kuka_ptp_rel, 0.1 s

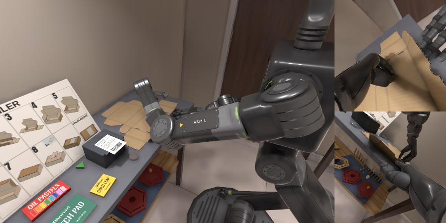R joints 1 30 -46 131 -15 -64 42, 345 -72 789, 30 9 -95, 91 29 31, 53, tips 68 79 83, 26 141 100, 5 153 103, -18 145 97, -40 121 87. L joints 59 5 -53 61 62 -69 -39, 553 -45 818, 4 7 -100, -22 97 6, 5, tips 15 -36 124, 21 -55 125, 4 -57 125, -12 -58 122, -28 -60 110. Torso joints 285. Base. Camera 97 631 1364, 40 -74 -55, -88 -48 1

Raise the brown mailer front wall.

R: PTP_REL {A1 0.68, A2 -0.27, A3 0.18, A4 -0.36, A5 0.68, A6 -0.19, A7 -0.34}
R: GRIP(53.6)
L: GRIP(8.0)
L: SET_index({index_x 0.8, index_y -1.3, index_z 0.3})
